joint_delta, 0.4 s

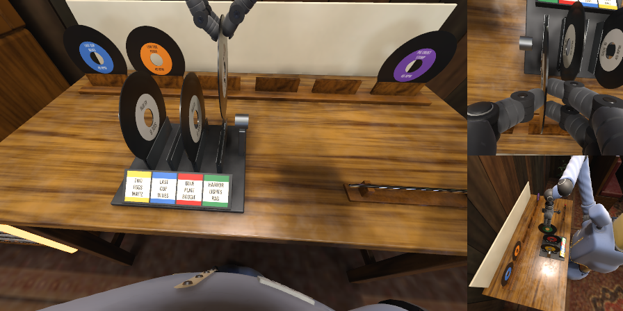R joints 150 19 -97 114 -71 56 98, 467 75 1036, 0 5 -100, -10 99 5, 0, tips 0 -11 176, 15 8 178, -15 8 178. Torso joints 305. Base. Head 8 50. Camera 130 8 1117, 64 9 -77, 14 -99 0

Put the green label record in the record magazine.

R491515553556517506581500t500513494i500490496m500489495
